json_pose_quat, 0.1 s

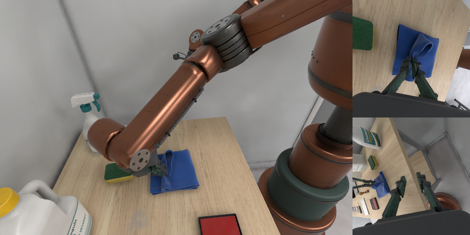R 616 250 1004, 3 58 -81, 51 -71 -49, 36. L 416 579 946, -4 -42 -91, -67 -66 34, 6. Camera 122 797 1459, 54 -57 -62, -75 -65 -5
{"right": {"position": [0.616, 0.250, 1.004], "rotation": [0.290, -0.920, -0.248, -0.093], "gripper": 0.036}, "left": {"position": [0.416, 0.579, 0.946], "rotation": [0.208, 0.910, -0.353, 0.060], "gripper": 0.006}}

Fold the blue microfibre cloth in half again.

{"left": {"position": [0.416, 0.579, 0.947], "gripper": 0.040}}
